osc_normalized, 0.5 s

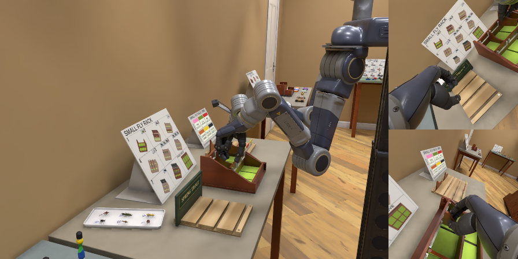R 501 24 145, 34 -2 -94, 1 -100 2, 1, tips 15 38 123, 23 54 125, 6 54 125, -10 43 56, -22 42 50. L 376 394 219, 0 0 -100, -97 24 0, 24, tips 15 -27 124, 23 -66 126, 7 -66 125, -10 -40 66, -22 -39 59. Base. Camera 112 1344 576, 37 -89 -26, -93 -38 0

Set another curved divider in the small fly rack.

[0.011, -0.004, -0.167, 0.000, 0.000, 0.000, 1.00, 0.000, 0.000, 0.000, 0.000, 0.000, 0.000, 0.000, 0.000, 0.000, 0.000, 0.000, 0.000, 0.000, 0.000, 0.000, 0.000, 0.000, 0.000, 0.000, 0.000, 0.000, 0.50, 0.000, 0.000, 0.000, 0.000, 0.000, 0.000, 0.000, 0.000, 0.000, 0.000, 0.000, 0.000, 0.000, 0.000, 0.000, 0.000, 0.000, 0.000]
